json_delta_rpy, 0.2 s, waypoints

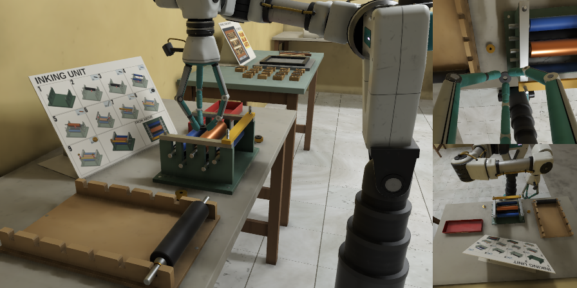R 426 49 178, -1 0 -100, -62 -79 1, 18, tips 0 -15 198, 16 4 199, -12 9 199. Camera 179 836 457, 24 -90 -37, -97 -26 0

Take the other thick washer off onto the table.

{"arm": {"position": {"x": 30.0, "y": 30.3, "z": -5.1}, "rotation": {"roll": 0.2, "pitch": -0.5, "yaw": -0.5}, "grip": 0.02, "thumb": {"thumb_x": 0.0, "thumb_y": 4.0, "thumb_z": -0.5}, "index": {"index_x": -6.9, "index_y": -2.0, "index_z": -2.1}, "middle": {"middle_x": 8.2, "middle_y": -5.1, "middle_z": -3.0}}}
